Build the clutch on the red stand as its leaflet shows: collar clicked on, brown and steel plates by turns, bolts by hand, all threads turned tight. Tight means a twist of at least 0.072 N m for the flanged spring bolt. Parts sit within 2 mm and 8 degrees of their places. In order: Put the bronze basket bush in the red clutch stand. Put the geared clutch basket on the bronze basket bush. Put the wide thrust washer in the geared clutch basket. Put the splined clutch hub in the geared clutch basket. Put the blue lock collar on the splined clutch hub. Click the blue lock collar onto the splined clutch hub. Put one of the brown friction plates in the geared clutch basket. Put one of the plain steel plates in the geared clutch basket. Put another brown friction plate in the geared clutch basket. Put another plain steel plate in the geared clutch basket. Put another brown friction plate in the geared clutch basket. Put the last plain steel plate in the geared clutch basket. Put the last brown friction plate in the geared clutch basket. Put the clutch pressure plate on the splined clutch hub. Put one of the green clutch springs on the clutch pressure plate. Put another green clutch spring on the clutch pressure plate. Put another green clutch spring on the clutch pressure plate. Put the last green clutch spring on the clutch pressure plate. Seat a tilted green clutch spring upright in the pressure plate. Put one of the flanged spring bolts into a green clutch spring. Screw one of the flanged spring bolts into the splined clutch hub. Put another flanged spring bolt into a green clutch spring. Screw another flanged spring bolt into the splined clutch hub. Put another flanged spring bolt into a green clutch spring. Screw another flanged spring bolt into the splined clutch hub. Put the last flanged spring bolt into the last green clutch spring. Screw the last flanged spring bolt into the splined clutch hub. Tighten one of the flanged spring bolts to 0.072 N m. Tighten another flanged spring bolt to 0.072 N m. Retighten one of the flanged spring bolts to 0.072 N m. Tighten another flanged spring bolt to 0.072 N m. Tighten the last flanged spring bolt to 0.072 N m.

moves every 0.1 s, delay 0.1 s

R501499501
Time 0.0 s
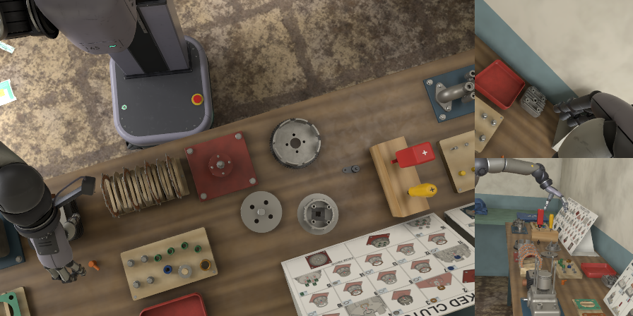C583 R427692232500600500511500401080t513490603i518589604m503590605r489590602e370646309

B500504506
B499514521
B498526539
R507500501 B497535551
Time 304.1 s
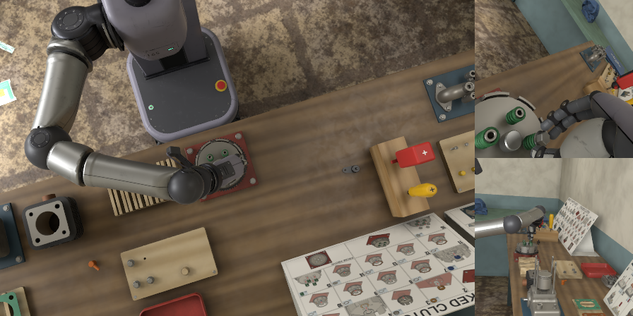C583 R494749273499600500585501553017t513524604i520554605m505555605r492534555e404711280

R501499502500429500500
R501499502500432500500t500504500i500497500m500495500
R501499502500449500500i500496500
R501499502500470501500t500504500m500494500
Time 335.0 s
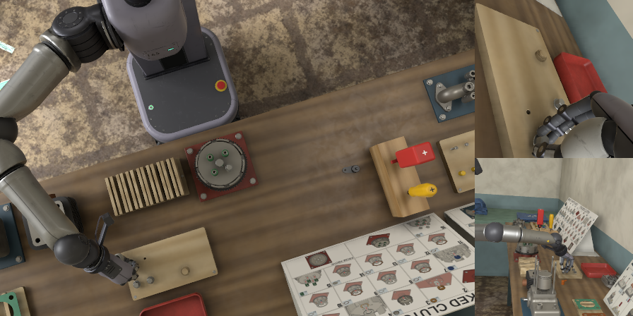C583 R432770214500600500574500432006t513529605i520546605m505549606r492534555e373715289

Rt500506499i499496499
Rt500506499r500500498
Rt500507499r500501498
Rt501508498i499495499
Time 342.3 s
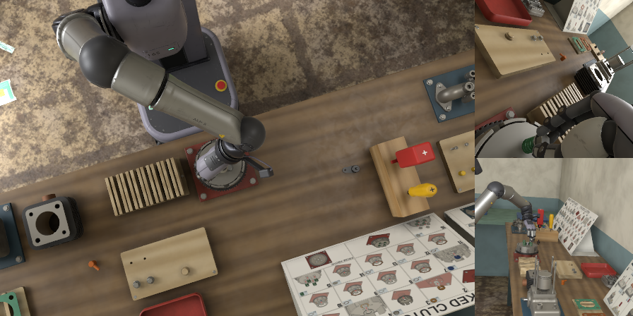C583 R485749270500600500417500445008t512527605i520546606m505549606r492536548e440677313

R500500501500431500500t501495499i500509499r500499504e447483496
R500499502500430500500i500508499m500502499r500499504
R500499502500430500500t501500499i499502499r500499505e436498483
R500499502500430500500t500502500i500499500r500499504
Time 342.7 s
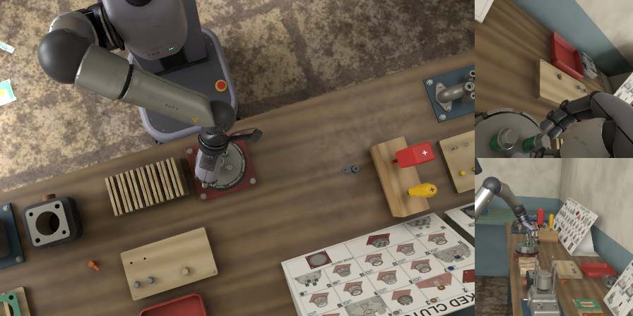C583 R485749270500600500480500402021t512522605i520555605m505556606r492535551e424671312

R501499501500430500500m500499500
R501499501500431500500t500502500e437533465
R501499500500433499500r500500501e442549458
R500499499500436499500
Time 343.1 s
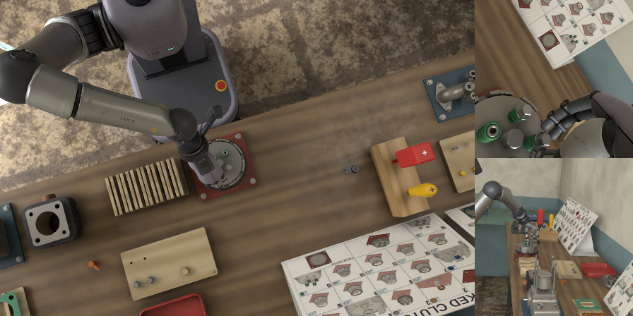C583 R485749271499600501559501419018t513524605i520554605m505554605r492534555e403676303

R499499498500438499500
R499500498500438499500e483561465
R500500499500437499500
R500500500500435499500
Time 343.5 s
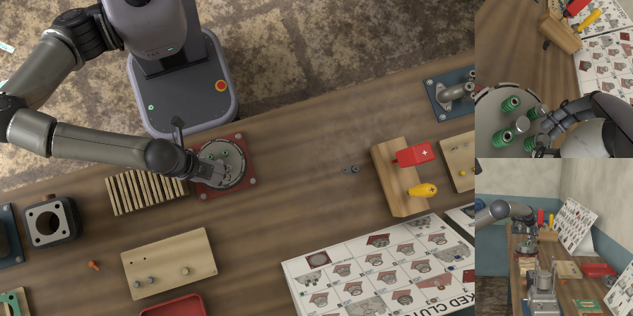C583 R485749271499600500598501482017t513524604i520554605m505554605r492534555e390695289

R501499501500432499500e531539476
R501499501500430500500
R502500501500429500500
R502500502500429500500
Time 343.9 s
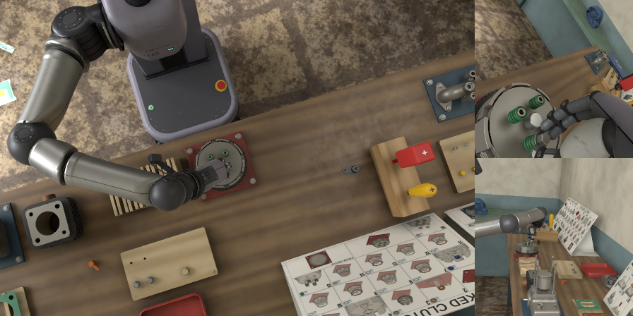C583 R484749270499600500582501557017t513524604i520554605m505554605r492534555e398710281

R502499502500430500500t500501500m500498500e565511498
R501499502500444500500t500504500i500496500m500495500
R501499502500464500500m500495500
R500499501500482501500t500504500m500495500
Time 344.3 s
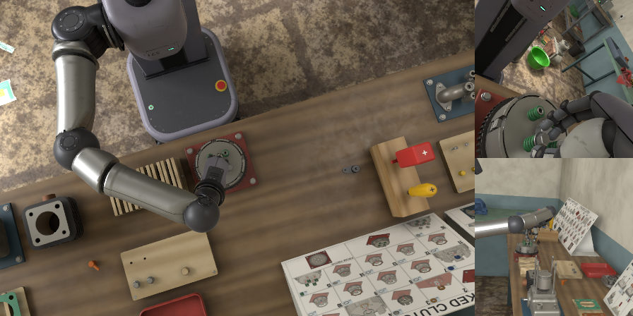C583 R485749270501600500517500599015t513525604i520553605m505552605r492534555e419714279

R500499501499493501500t500504500i499496500m500494500
Rt500504500i499496500m500499499
Rt500499500i500496500
Rt500503499i500500499m500496498
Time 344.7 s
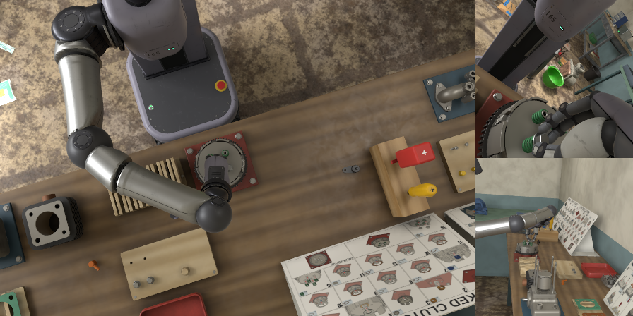C583 R485749271500600500501500600008t513528605i520549605m505549607r492534555e423714280

Rt500507498i499498499m500493498r500500499
R500499501500507500500t501510497i499498499m500492498r500500497
R500499501500528500500t501511497i499496499m499492497
R499500500500550500500
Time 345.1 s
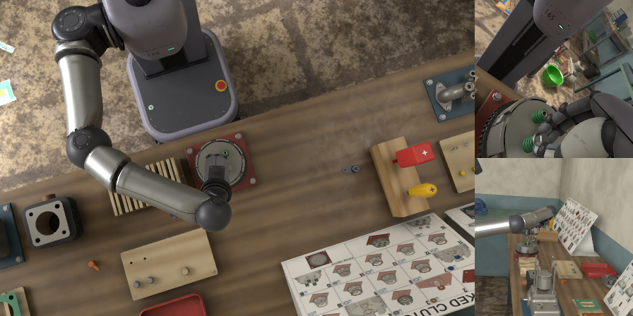C583 R485749271500600500505500600007t513529604i520549605m506548606r492534554e423714280

R499500500500564500500t501512496i499495498m499492496r500500498e440494500
R499500500500569500500t501513496i499494498m500491496r500500498
R500499501500570499500t501514495r500500498
R500499501500570499500r500500498e448476517
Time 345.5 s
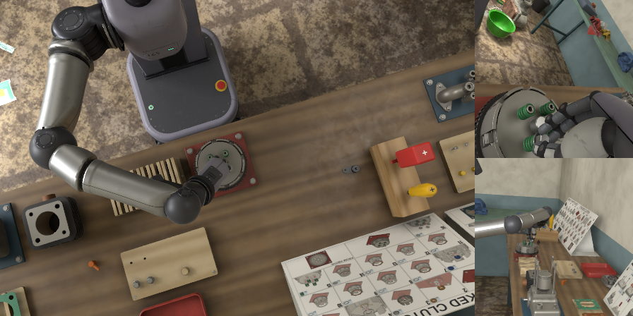C583 R485749270499600499570502571006t513529605i520548605m505548606r492534551e406712279

R500499502501569499500r500500498
R500499502501568498500r500501498e474460525
R501499502500565498500
R501499502500563498500
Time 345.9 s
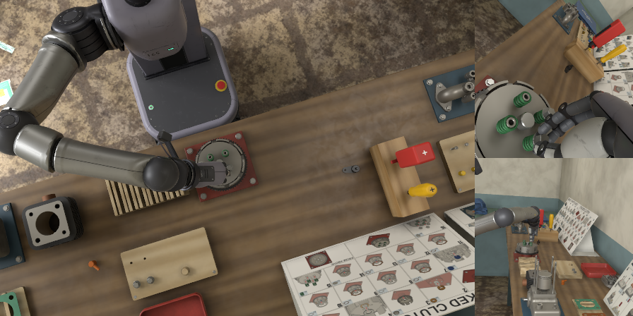C583 R485749270498600500600502497006t513530604i520548605m505548606r492535549e391701286

R501500502500562499500r500501498
R500500502500562499500
R500500501500563500500
R500500501500566500500
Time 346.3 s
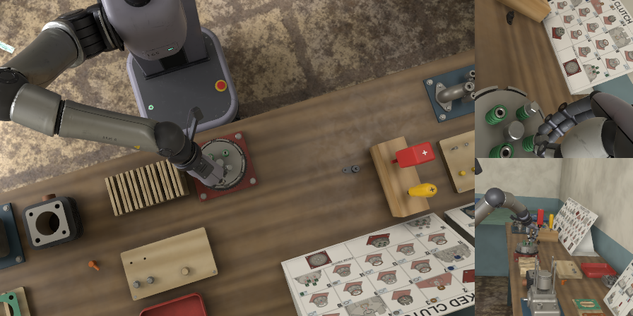C583 R485749271500600501572501431006t513530604i520548605m505548606r492536547e397681299

R501500501499569500500e565473537
R501500501499571500500
R501500500499571500500
R501500500499571500500e562508514
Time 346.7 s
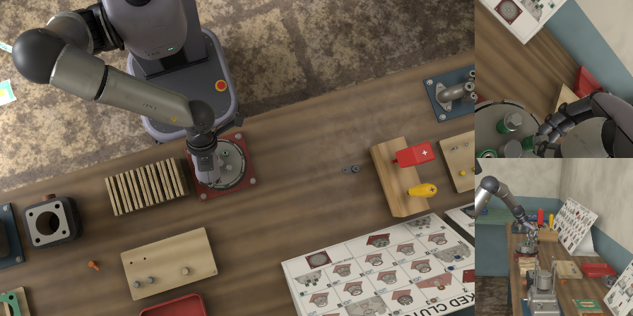C583 R485749270500600501500501400006t513530604i520548605m505548606r492536547e417670312

R501500501499571501500
R501500501500571501500e549524494
R501500502500560500500t500507498i499497499m500495498
R501500501500540500500t501500500i500499500m500499500
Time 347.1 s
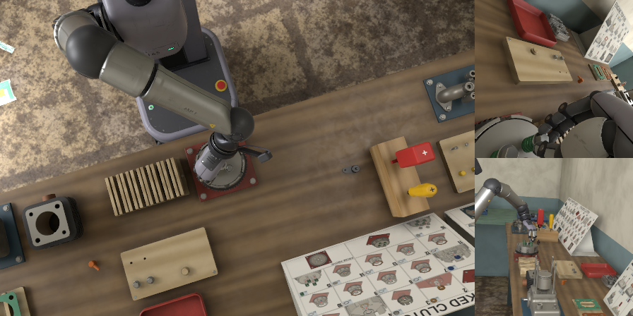C583 R485749270500600500426501433006t513530604i520548605m505548606r492536547e437674316

R500500501500509500500t500498500i500502500m500502500e504505497
R500500501500474500500t500497500i500503500m500503500
R500500501500448500500t500497500i500504500m500505500e466481504
R500499501500435500500t500496500i500504500m500505500
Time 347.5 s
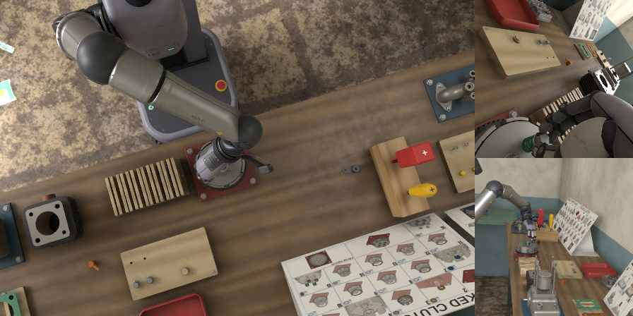C583 R485749270501600500423501436010t513527605i520550605m505550606r492536547e440677314

R500499501500431500500i500502500e446483496
R500499502500430500500t500499500i500501500m500504500r500499502
R500499502500429500500m500502499r500499504e436499481
R501499502499429500500i500501500m500500499r500499504
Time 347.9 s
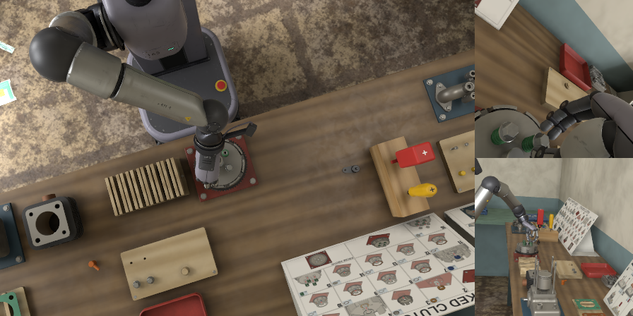C583 R485749270500600501494501400017t513524605i520553605m505555606r492535548e424671313

R501500501500431499500r500499505e435522467
R501500501500434499500r500499505e438537461
R500500500500436499500
R499499499499438499500e455559458
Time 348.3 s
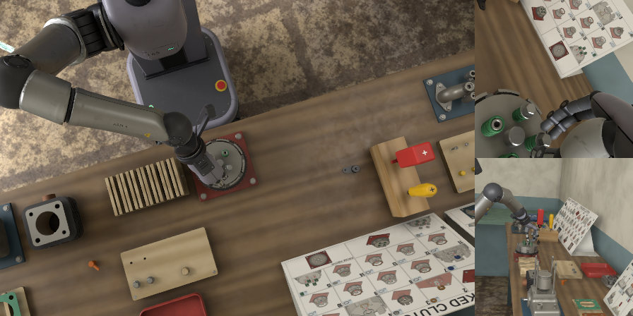C583 R485749271499600501569501428017t513524605i520554605m505554605r492534554e402676303

R500499498499438499500r500500501
R500500498499438500500
R500500499500437500500
R500500500500434500500
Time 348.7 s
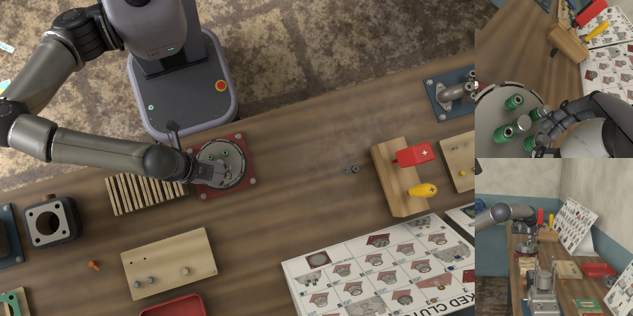C583 R485749270499600500600501492017t513524605i520554605m505554605r492534555e390696289

R501500501500432499500e532539476
R501500501500430499500
R501500501501429499500
R501499502500429500500
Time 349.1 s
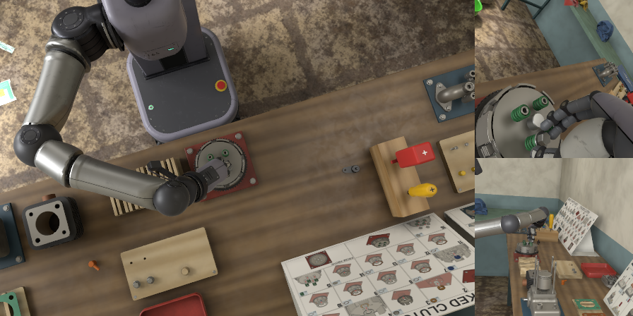C583 R484749270499600499575501566017t513524605i520554605m505554605r492534555e399710281

R502499502500430500500t500503500i500498500m500497500e566510498
R502499502500446500500t500506500i500496500m500495500
R501500502500466501500i500495500m500495500
R500500501499484501500t500506500i500495500m500495500
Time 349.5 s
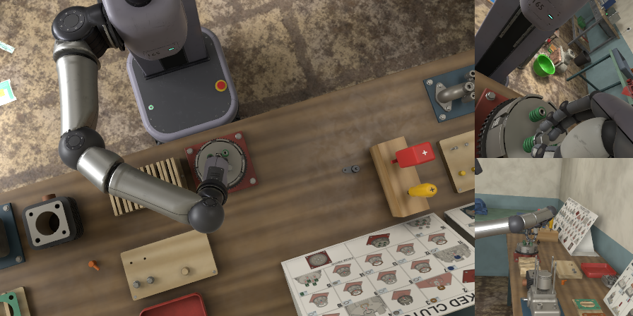C583 R485749270501600501510499600011t513527605i520552605m505551605r492534555e419714279

Rt500500499i500495500m500495500
Rt500500499i500495500m500500499
Rt500506498i499499499m500498498
Rt501512497i499498499m500496498r500500499
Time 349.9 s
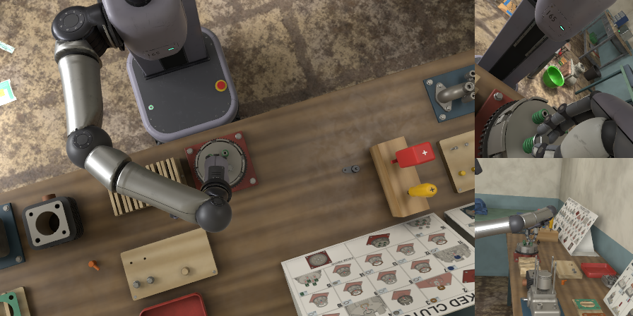C583 R485749271500600500501500600008t513527605i521547606m505549606r492534555e423714280

R500499501t501516495i498496497m500493497r500500497
R500499501500509500500t501512497i499496499
R500499501500530500500i499495498
R500500501500551500500m499493497r500500498e452497497
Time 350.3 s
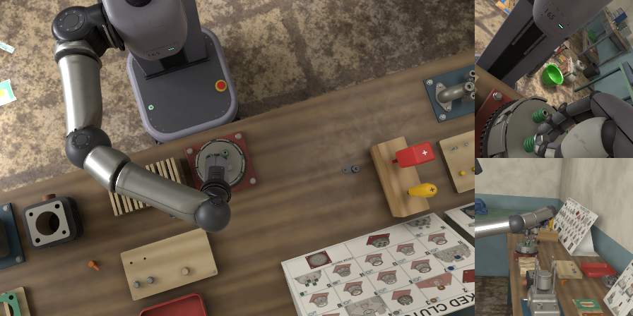C583 R485749270500600500507500600006t512530604i520548605m506550606r492534553e422714280

R499500501500564500500r500500498
R500499501500569500500t502512496m499492497r500500498
R500499501500571500500t502514495i499495498r500500498e441483512
R501499501500571499500t502515494i498494498m500492496r500500498
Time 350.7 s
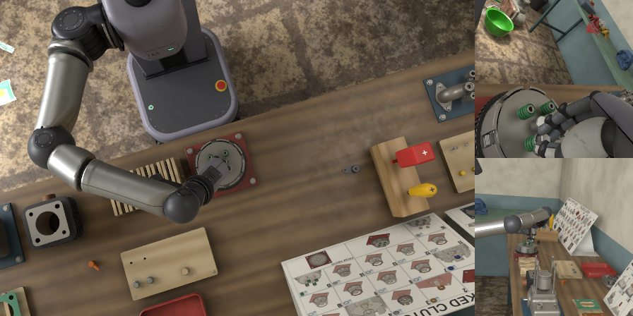C583 R485749270499600499572502570006t513530605i520547605m505550606r492534550e405711280

R500499501500569498500r500501498
R501499502500567498500r500501498e475458526
R501499502500565498500t501514495e493445533
R501499502500563498500
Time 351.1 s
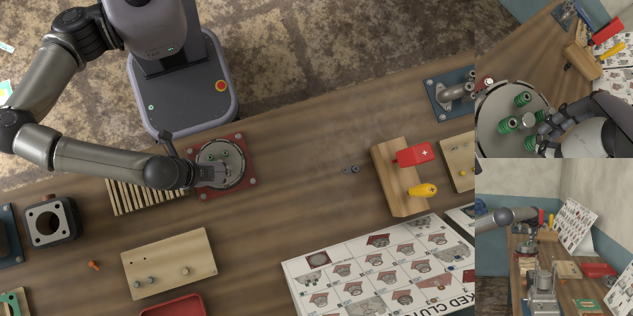C583 R485749270498600500600502495005t513531604i520548605m505550606r492535548e391701286

R501499502500561499500i499494498r500501499
R500500501500561499500
R500500500500563500500e554450546
R500500500499567500500
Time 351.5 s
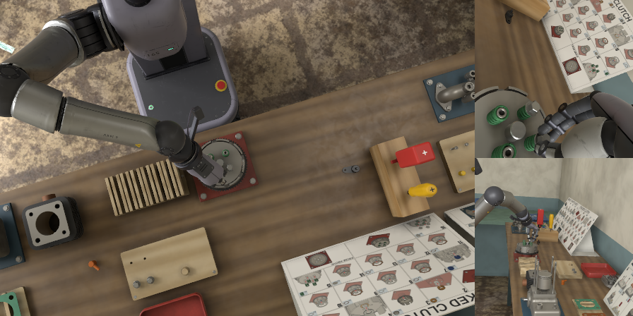C583 R485749271500600501571501429005t512531604i520547605m505550606r492536547e398679300

R501500500499569500500e566476537
R501500499499571500500
R500499500499571501500e564501520
R500499500499571501500
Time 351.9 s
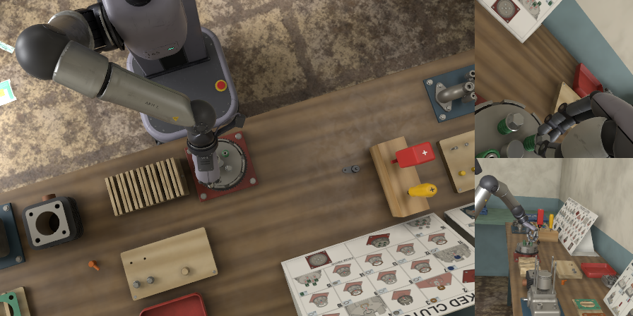C583 R485750270501600501497501400005t512531604i520547605m506550606r492536547e419669314

R500499501500570501500e554518501
R501499501500570500500e544526488
R500499501500557500500t501507498i499497499m500496498e530527480
R500500501500537501500t500499500i500501500m500501500
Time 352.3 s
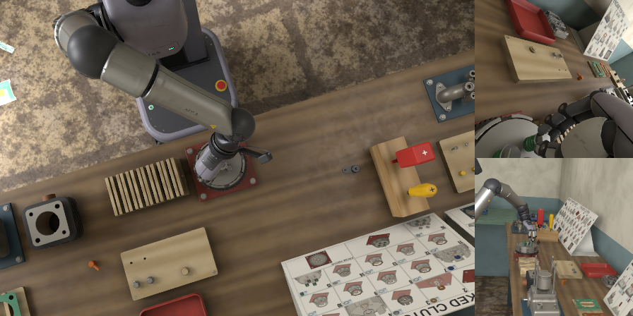C583 R485749271501600500424501435005t512531604i520547605m506550606r492536547e437674316

R500500501500504501500t500498500i500502500m500502500
R499500501500471501500t500497500i500503500m500503500e482489501
R499499501500446500500t500497500i500504500m500504500
R499499501500434500500t500497500i500504500m500504500e452480499
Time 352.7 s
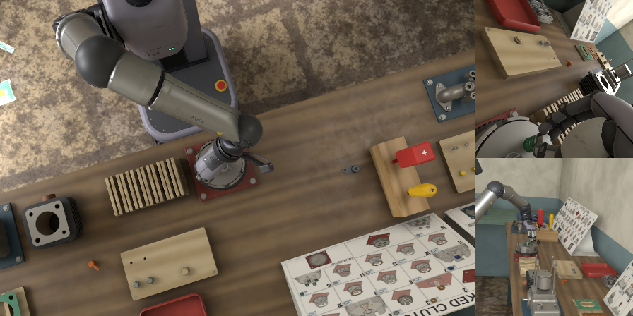C583 R485750270500600500424500435011t512528605i520550605m506553606r492536547e440677313

R500499501500430500500t500497500m500502500
R501499501500429500500e440493488
R501499502500430500500r500500501
R501499502500430500500t501500500r500499504e434513475
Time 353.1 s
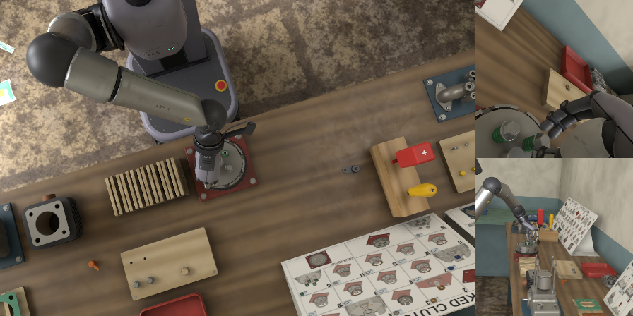C583 R485749270500600501496501400017t512524605i520553605m506555606r492536547e422671311

R500500502500431500500i500501500m500499500
R500500501500432499500r500499505e438538463
R500500499500434499500r500499505e446551459
R500499498500438499500
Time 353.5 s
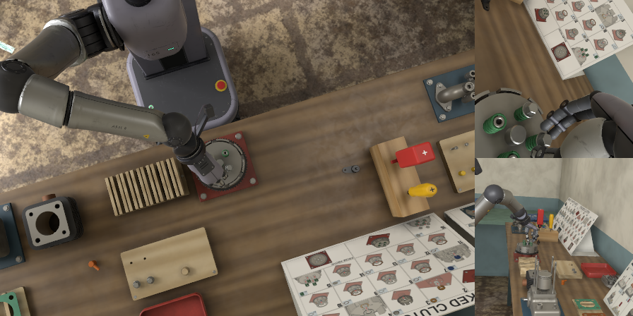C583 R485749271499600501571501430017t512525605i520554605m506554606r492534552e401678301

R500499498500440499500
R500500499500440499500r500500501
R500500500500437500500r500500501e503554470
R500500500500434500500
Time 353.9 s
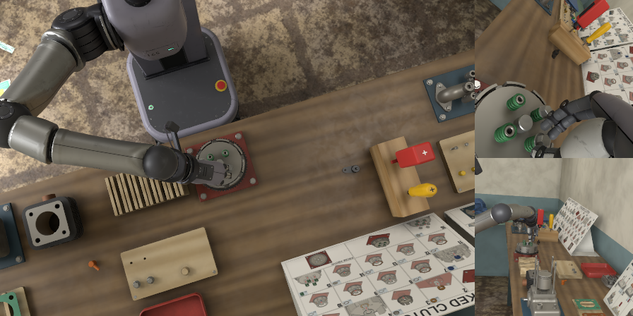C583 R485749271499600500600501494017t513525605i520554605m506554606r492534555e390697289

R501500500500431499500
R501500501500430499500
R502500501500429499500e556521487
R501499502500429500500
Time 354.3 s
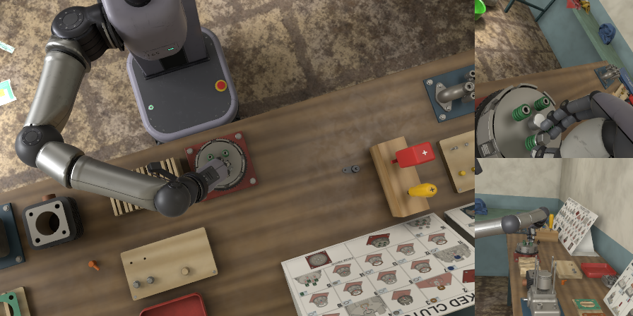C583 R484750270499600499573501568017t513525605i520554605m506554606r492534555e399710280

R501499502500431500500t500504500i500497500m500496500
R501499502500448500500t500505500i500496500m500494500
R501500502500468501500t500505500i500496500
Ri499495500m500494499
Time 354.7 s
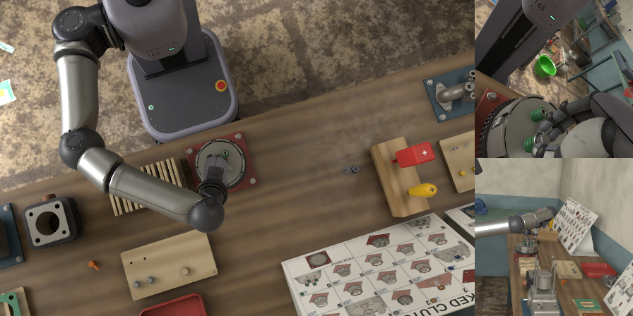C583 R485749271501600500509500600011t513527605i520551605m506550606r492534555e419714279

R500499501499495501500t500500499i500496500m500499499
Ri500495500
Rt500504499i500499500m500498499
Rt501510498i499498499m499495498r500500499
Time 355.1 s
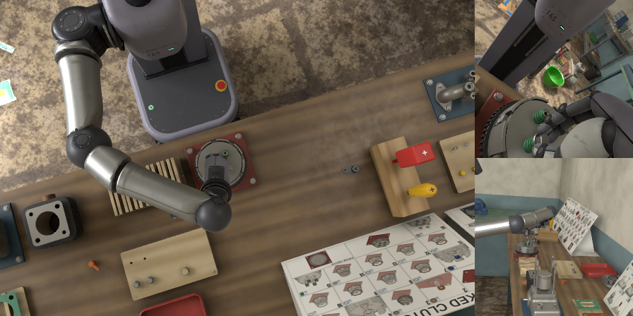C583 R485749271500600500501500600009t513527604i521548606m506549605r492534555e423714280

Rt501511497i498497498m499494498r500500497
R500500501500510500500t501511497i499496498m499493497
R500500501500532500500i499495498e470501496
R500500500500553500500r500500498
